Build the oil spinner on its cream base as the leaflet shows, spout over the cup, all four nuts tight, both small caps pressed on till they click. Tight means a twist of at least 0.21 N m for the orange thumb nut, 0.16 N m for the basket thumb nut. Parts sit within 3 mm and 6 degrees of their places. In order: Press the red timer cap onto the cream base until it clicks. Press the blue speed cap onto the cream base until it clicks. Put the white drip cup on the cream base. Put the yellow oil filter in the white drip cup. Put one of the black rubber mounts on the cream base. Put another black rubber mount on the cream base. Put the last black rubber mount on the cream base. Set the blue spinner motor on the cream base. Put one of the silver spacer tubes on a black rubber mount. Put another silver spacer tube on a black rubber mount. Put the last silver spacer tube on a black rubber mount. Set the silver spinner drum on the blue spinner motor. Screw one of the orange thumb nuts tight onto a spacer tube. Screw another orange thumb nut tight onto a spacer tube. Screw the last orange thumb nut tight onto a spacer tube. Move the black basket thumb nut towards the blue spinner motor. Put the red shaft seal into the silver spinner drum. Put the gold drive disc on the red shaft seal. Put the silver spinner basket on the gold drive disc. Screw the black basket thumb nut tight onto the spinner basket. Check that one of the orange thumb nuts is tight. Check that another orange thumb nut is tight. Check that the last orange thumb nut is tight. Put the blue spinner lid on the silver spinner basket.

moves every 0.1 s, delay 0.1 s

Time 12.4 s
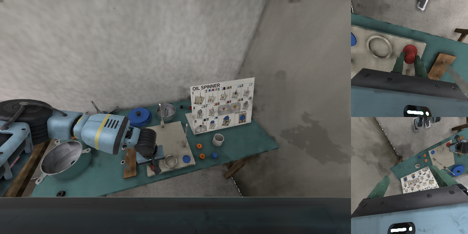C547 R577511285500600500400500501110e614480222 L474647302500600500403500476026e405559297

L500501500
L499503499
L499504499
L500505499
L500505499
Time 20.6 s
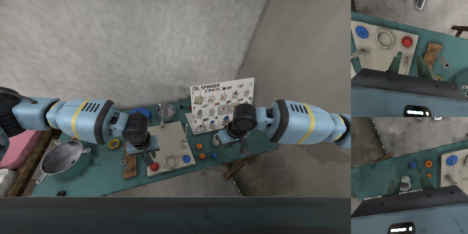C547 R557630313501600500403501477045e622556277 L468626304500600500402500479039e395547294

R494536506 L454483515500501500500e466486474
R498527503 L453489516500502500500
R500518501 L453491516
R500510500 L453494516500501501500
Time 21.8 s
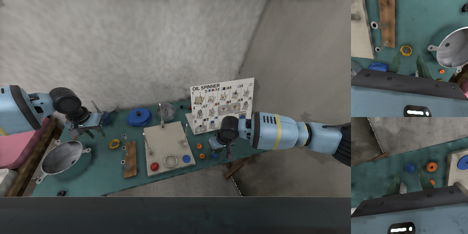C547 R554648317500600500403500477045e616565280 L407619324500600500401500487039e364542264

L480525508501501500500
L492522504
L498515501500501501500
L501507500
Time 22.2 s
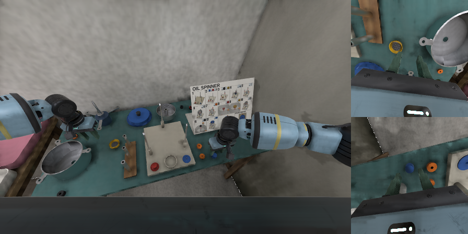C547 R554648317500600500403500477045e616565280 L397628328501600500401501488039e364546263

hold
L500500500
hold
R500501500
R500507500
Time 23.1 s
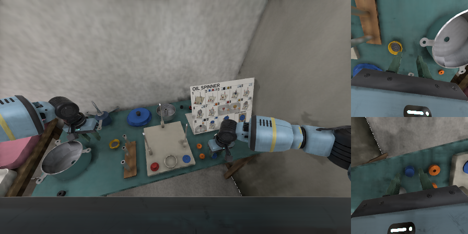C547 R554655317500600499403499477045e615568280 L397630328500600500401500489039e364547264

R500509500
R500504501
hold
hold
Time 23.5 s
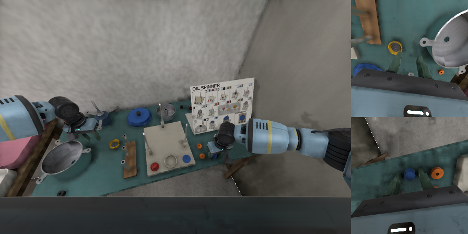C547 R554658317500600500403499477045e614570280 L397630328500600500401500489039e364547264

R500500499500500500460
R500500499500500500460
R500500500500500500463
hold
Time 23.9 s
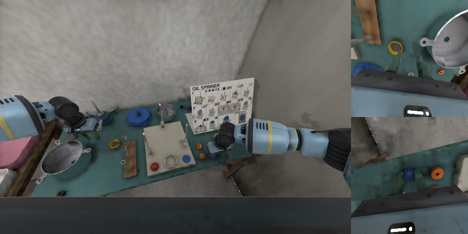C547 R554658317500600500403499477027e614570280 L397630328500600500401500489039e364547264

hold
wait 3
R500494500
R498486500
R484478498
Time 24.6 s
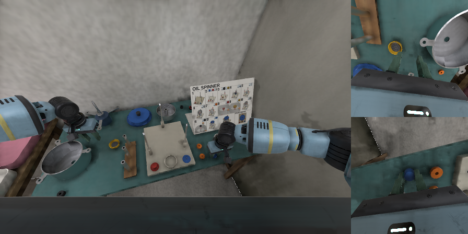C547 R554656317499600500403499477026e614570280 L397630328500600500401500489039e364547264

R469474495e486491515
R458478493e477494520
R454484493e471499520
R453490493
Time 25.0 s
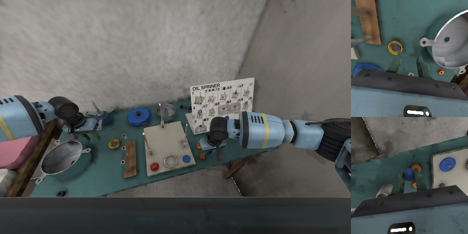C547 R540646314500600500403500477026e609566285 L397630328500600500401500489039e364547264

R453494492
R456499492500499500500
R462501494501499500500
R475506496
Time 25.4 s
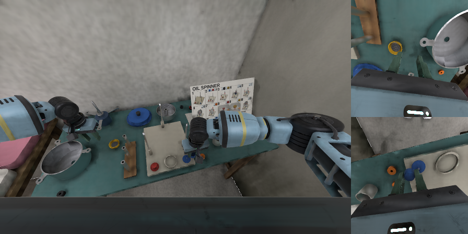C547 R520644312500600500403500476026e594569293 L397630328500600500401500489039e364547264

R488510498
R496508499
R499504500
hold
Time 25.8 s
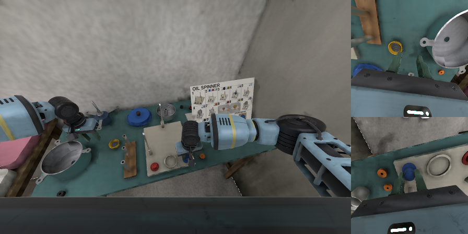C547 R515647311500600500403500476026e587572294 L397630328500600500401500489039e364547264

hold
hold
R501501501
R501503501499500500500e499498501
R501504501
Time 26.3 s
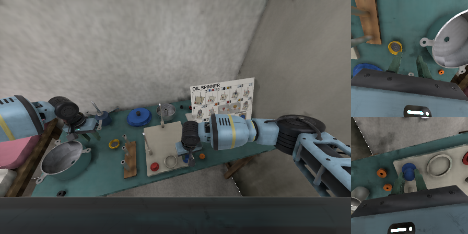C547 R515648311500600500403500476026e587572294 L397630328500600500401500489039e364547264

R500504501
R500505500
R500505500
R500505500
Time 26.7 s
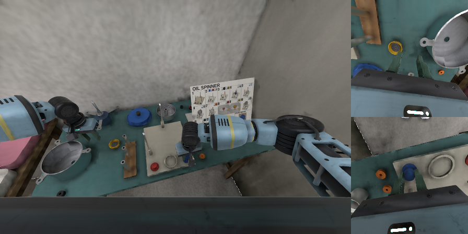C547 R515650311500600499403500476026e587573294 L397630328500600500401500489039e364547264

R499506500
R499506500
R500505501
R500505501
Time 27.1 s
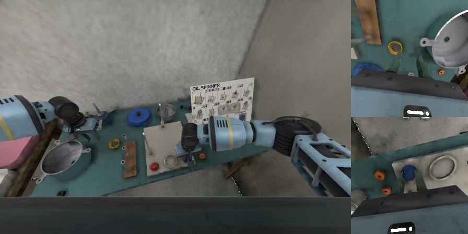C547 R515652311500600499403500476026e586574294 L397630328500600500401500489039e364547264

R500500500
hold
hold
hold
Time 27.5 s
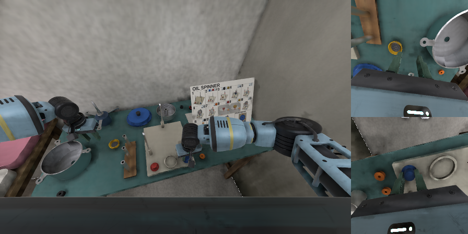C547 R515652311499600499403499476026e587574294 L397630328500600500401500489039e364547264

hold
hold
R499499501500500500514
R499499501500500500513
hold
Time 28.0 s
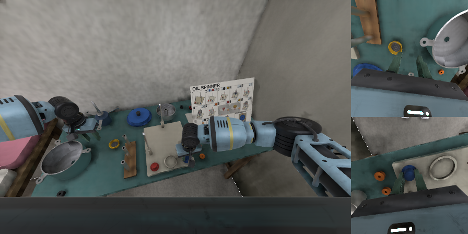C547 R515652311499600499403499476033e587574294 L397630328500600500401500489039e364547264

hold
hold
hold
R501494500500500499500
R503486501
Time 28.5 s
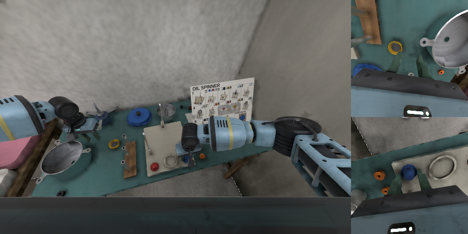C547 R515652311500600499403499476039e587574294 L397630328500600500401500489039e364547264

R513478507
R525476514500501500500
R537480521
R544486524500500500535
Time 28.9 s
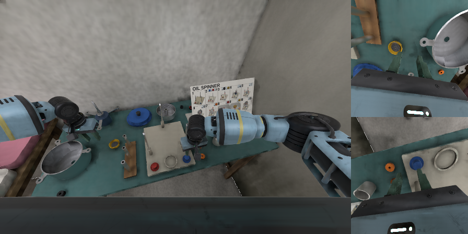C547 R523642316500600500403500477039e592569294 L397630328500600500401500489039e364547264

R547490526e530485489
R547492527e527486489
R548493528e524490488
R548495528e520493488
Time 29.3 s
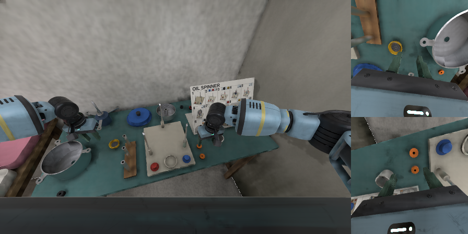C547 R543638327500600500403500476075e605563289 L397630328500600500401500489039e364547264

R544497526501501500500e516494490
R538501522
R528506515
R516507509
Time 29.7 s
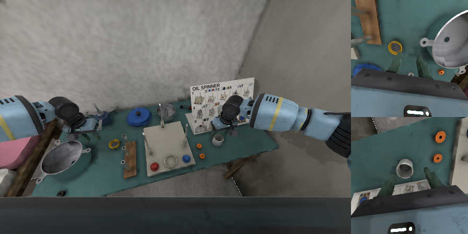C547 R562637337500600500403500477074e613561284 L397630328500600500401500489039e364547264

R507507504
R502504502
R500502500
hold
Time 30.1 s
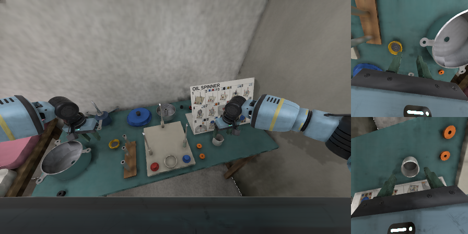C547 R565640339500600500403500477074e613562283 L397630328500600500401500489039e364547264

hold
R500506500
R499513500
R499520501
R499522502499499500500
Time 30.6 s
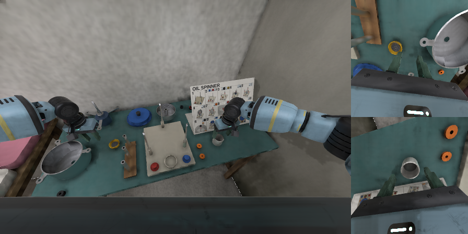C547 R565643339500600500403500477074e612563284 L397630328500600500401500489039e364547264

R499522501
R500519501
R500513500
R500507500
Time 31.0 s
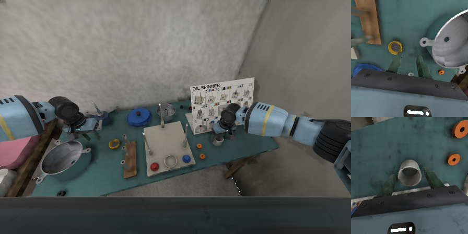C547 R564652339500600499403500476074e609568284 L397630328500600500401500489039e364547264

R500504500
hold
hold
R500499500500500500460
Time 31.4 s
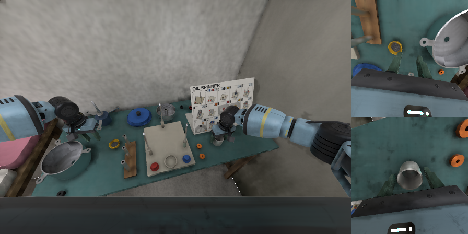C547 R564654339500600499403500476074e609569284 L397630328500600500401500489039e364547264

R500499500500500500460
R500500500500500500460
R500500500500500500460
R500500500500500500490
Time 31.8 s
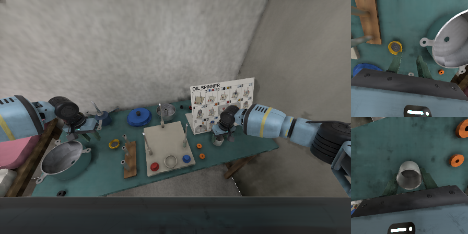C547 R564654339500600499403500476056e609569284 L397630328500600500401500489039e364547264

R500500500500500500490
R500500500500500500490
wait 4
R500494500e502493501 L509502506500502500536
R499486498 L519506511500504500500
R494475489 L526516516500505500500
R486470478 L527526517500507500500
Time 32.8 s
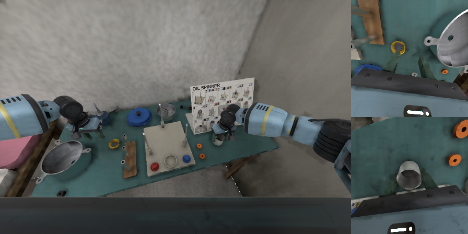C547 R564651339500600500403500476056e610567285 L401631330500600500400500492057e367547267

R476474470 L520531511500507500500
R469482465500500500500 L510531506500505500500
R465487465 L503523503500503500500
R462491468e490498508 L500513501501502500500
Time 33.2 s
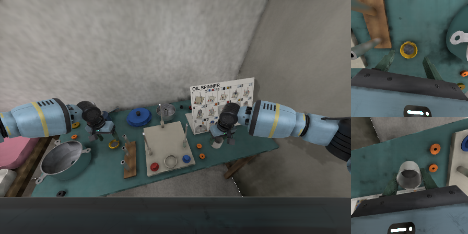C547 R554640327500600500403500476056e613563283 L410643335500600499400500501075e374553277

R459494472e482500512 L500506501
R457496475e477504514 L500502500
R455498478e472507516
R454500481e467508517
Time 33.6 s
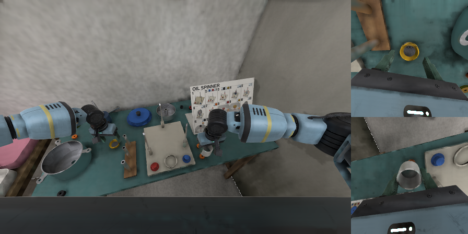C547 R537637315500600500403500477056e606563288 L410647336500600500400500503075e375555278

R453500485e464508516
R453501488e461508514
R451503492501501501500e457508512
R450505497e454508510
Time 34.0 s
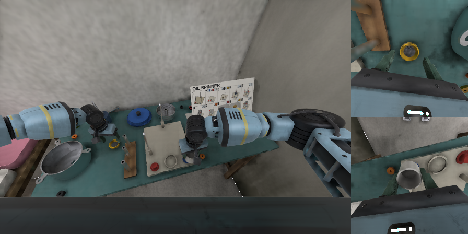C547 R516637308500600500403500476056e590567295 L410647336500600500400500503075e375555277

R454508500
R462510503
R476512504
R490514502
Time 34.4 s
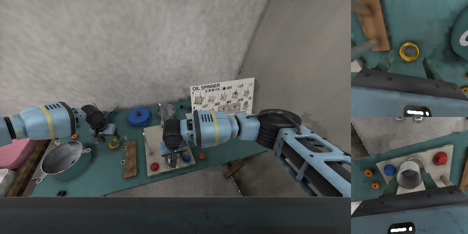C547 R496641308500600500403500477056e571571298 L410647336500600500400500503075e375555277

R498510501
R500505501
hold
hold
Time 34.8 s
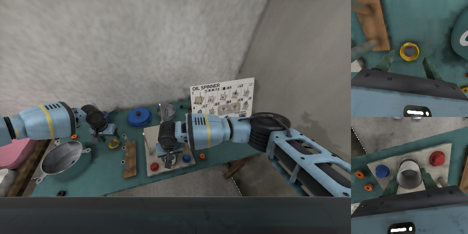C547 R493645309499600501403500477056e568573298 L410647336500600500400500503075e375555277

hold
R501501499
R502503499499500499500
R502505499
R500505500
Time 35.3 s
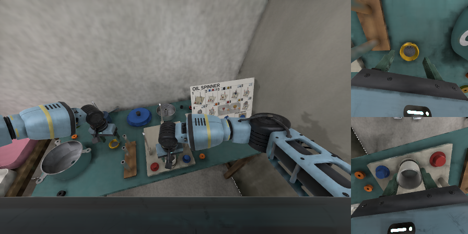C547 R494646308500600500403500477056e568574298 L410647336500600500400500503075e375555277

R500505500
R500505501
R500505501
R500505500
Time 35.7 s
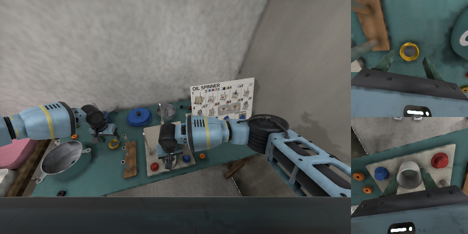C547 R494648308500600500403500477056e568575297 L410647336500600500400500503075e375555277

R500505500
R500506500
R500500500
R500500500500500500500
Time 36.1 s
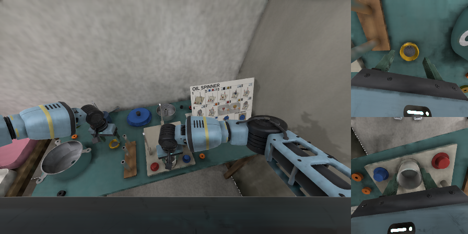C547 R494649309500600500403500477056e568576297 L410647336500600500400500503075e375555278

hold
hold
hold
hold
R500500500500500500514
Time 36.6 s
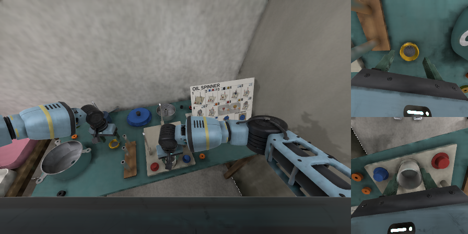C547 R494649308500600500403500477056e568576297 L410647336500600500400500503075e375555277

R500500500500500500512
hold
hold
hold
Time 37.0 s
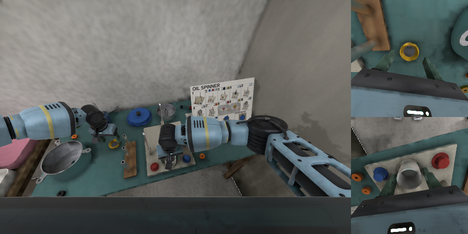C547 R494649308500600500403500477068e568576297 L410647336500600500400500503075e375555277

hold
L500507501
L501514501
L501518500
L500518501
